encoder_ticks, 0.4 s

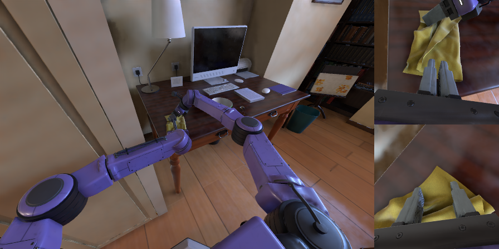R joints 89 34 89 46 98 65 -59, 754 -245 19, 45 46 -76, 71 -70 0, 50. L joints 89 -8 85 77 13 79 58, 577 -207 43, 78 -27 -56, -33 -94 0, 9. Torso joints 539. Camera 125 -38 504, 68 -34 -65, -45 -89 0
3057,2432,3065,2571,3159,2792,1376,50,3064,1961,3014,2922,2197,2947,2703,9,539

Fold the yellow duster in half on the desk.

3056,2429,3065,2566,3158,2792,1374,50,3033,1944,3002,2874,2184,2909,2714,6,539
